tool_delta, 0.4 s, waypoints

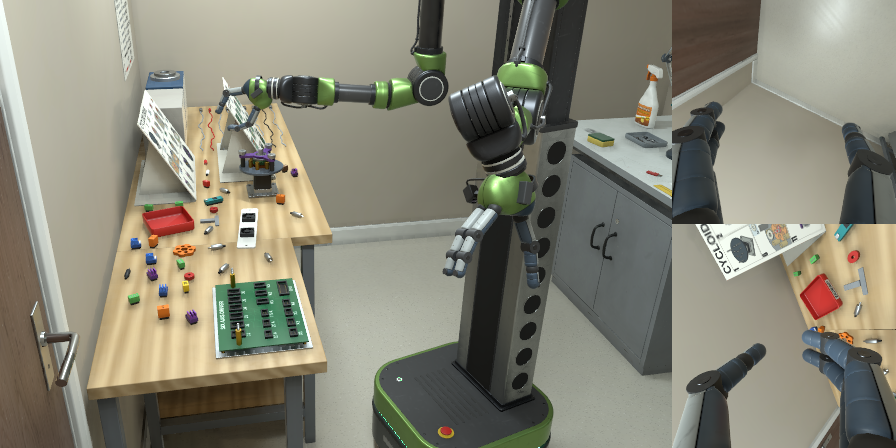R -302 537 1797, -80 60 -7, 60 77 -21, 39, tips 0 -29 145, 12 28 146, -12 28 146. L 234 473 825, -15 88 -45, 87 33 35, 126, tips 0 75 145, 12 -74 147, -12 -74 147. Base. Camera 1654, 0 43 90, 100 -1 0

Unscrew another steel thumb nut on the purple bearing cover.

R517517539481482471501t500500500i500501500m500500500 L500499499500500500500 B500500500
